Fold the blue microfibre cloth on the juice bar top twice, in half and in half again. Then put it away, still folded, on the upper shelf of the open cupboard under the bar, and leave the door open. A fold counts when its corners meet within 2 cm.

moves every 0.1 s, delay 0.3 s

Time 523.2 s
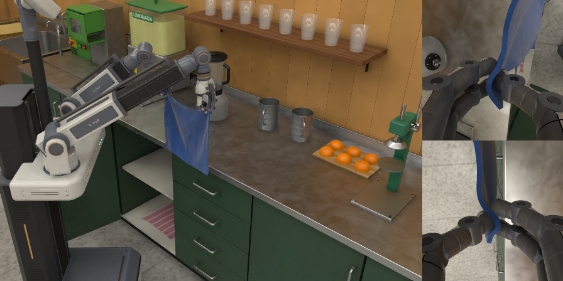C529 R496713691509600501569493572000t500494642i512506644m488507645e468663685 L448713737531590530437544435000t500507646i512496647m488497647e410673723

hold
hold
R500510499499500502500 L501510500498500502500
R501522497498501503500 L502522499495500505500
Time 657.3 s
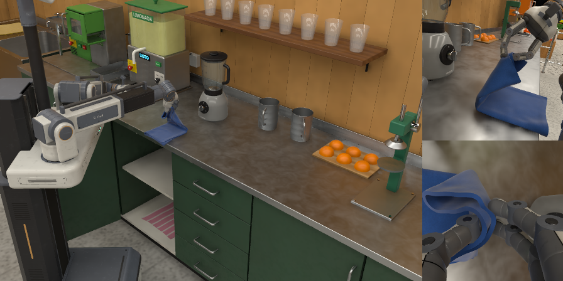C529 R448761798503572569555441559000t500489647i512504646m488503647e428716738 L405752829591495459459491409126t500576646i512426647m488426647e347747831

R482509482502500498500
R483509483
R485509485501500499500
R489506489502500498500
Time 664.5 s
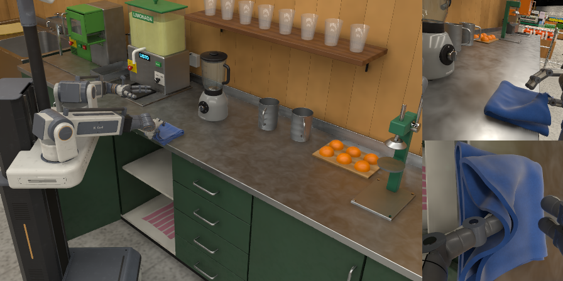C529 R429786777509565576549431553038t500499637i512554647m488554646e405739714 L405752829591495459459491409126t500576646i512426647m488426647e347747831

hold
hold
hold
R500499498499500501500
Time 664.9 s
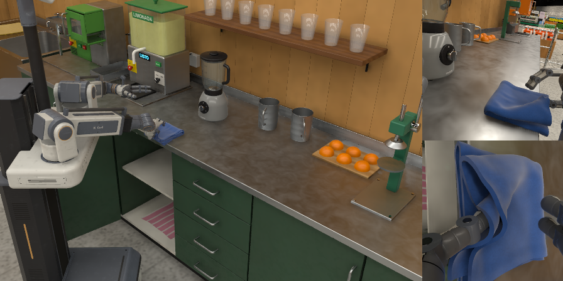C529 R429786777509565576549431553047t500489645i512554647m488554646e405739714 L405752829591495459459491409126t500576646i512426647m488426647e347747831

R500498496497500503500
R500498494497500503500
R499499492497500503500
R498498491497500503500
R498498490497500503500
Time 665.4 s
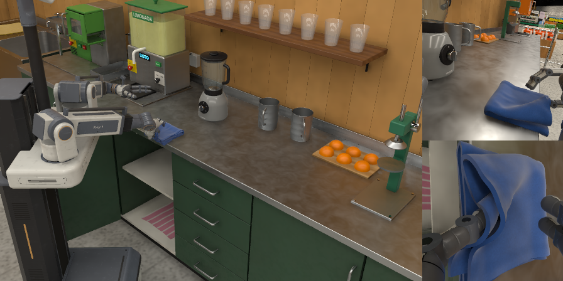C529 R429786776507567573551434555048t500489645i512554647m488554646e406737714 L405752829591495459459491409126t500576646i512426647m488426647e347747831

R499498489497500503500
R499498489497500503500
R498497488496500503500
R498496487496500504500
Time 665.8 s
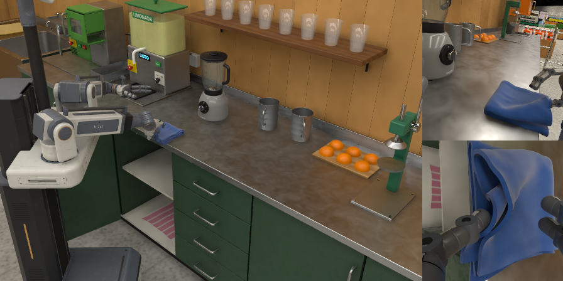C529 R428786772505571570554439558048t500489645i512554647m488554646e407736712 L405752829591495459459491409126t500576646i512426647m488426647e347747831

R498495485496500504500
R498495484496500504500
R497495484496500504500
R498495485496500504500
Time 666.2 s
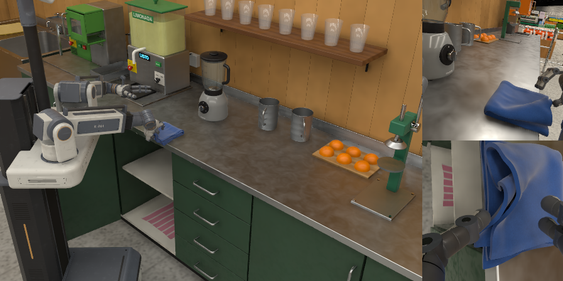C529 R427785766501575566557445561048t500489645i512554647m488554646e408733709 L405752829591495459459491409126t500576646i512426647m488426647e347747831

R499495489496500504500
R499496493496500504500
R500498496497500503500
R500499498
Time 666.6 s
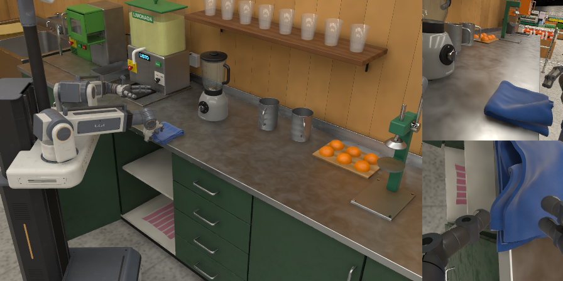C529 R426783760497579562560452564048t500489645i512554647m488554646e409730707 L405752829591495459459491409126t500576646i512426647m488426647e347747831

hold
hold
hold
hold
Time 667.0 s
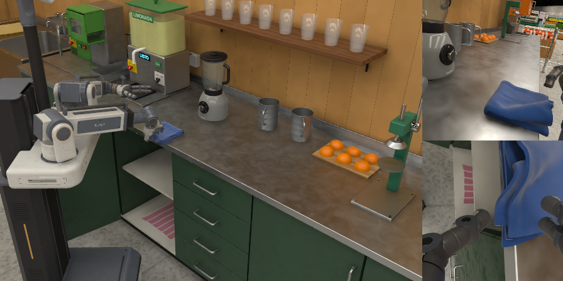C529 R426783760494580560562456565048t500489645i512554647m488554646e410729707 L405752829591495459459491409126t500576646i512426647m488426647e347747831

R499499500
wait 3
Rt500497501i500501500m500501500
Rt500485505i500506501m500506501
Rt500458506i500513501m500509501
Rt500450503i500515500m500516500
Rt500452496i500509500m500511500
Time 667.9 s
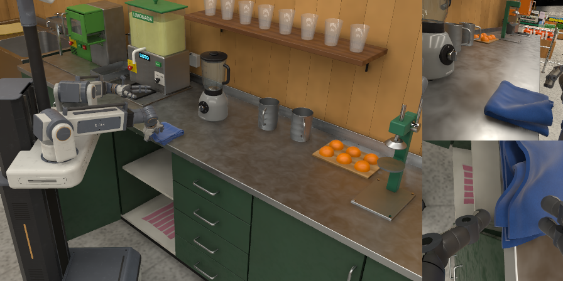C529 R426783760494580560562456565049t500488646i512554647m488554647e410729708 L405752829591495459459491409126t500576646i512426647m488426647e347747831

Rt500470493i500507499
Rt500484495i500505500m500505500
Rt500493497i500504499
Ri500502500
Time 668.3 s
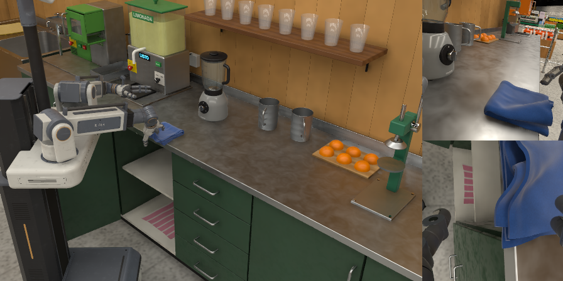C529 R426783760494580560562456565117t500436650i512569647m488570647e410729708 L405752829591495459459491409126t500576646i512426647m488426647e347747831

R501499498502496497500t500508500i500491500m500491500
R502500497506489492500t500512500i500488500m500488500
R505501495508484488500t500512500i500489500
R508501492509483487500t500509499i500490499m500491499
